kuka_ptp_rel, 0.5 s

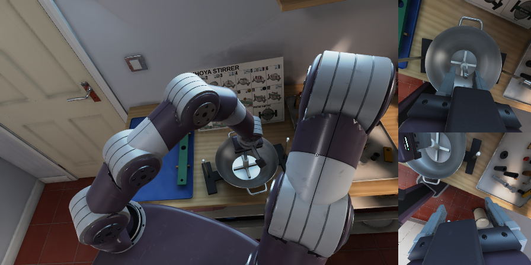R joints 5 34 3 110 0 33 -61, 450 -221 272, 0 0 -100, 84 -55 0, 93. L joints -34 53 7 94 -37 24 99, 468 -26 168, 23 14 -96, 52 -85 0, 42. Torso joints 904. Base. Camera 29 -152 937, 49 34 -80, 35 -92 -18

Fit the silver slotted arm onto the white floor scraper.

R: PTP_REL {A1 0.00, A2 0.04, A3 -0.01, A4 -0.05, A5 0.00, A6 0.03, A7 0.00}
L: PTP_REL {A1 -3.68, A2 -17.59, A3 3.83, A4 15.31, A5 -7.64, A6 -0.84, A7 6.27}
L: GRIP(63.1)
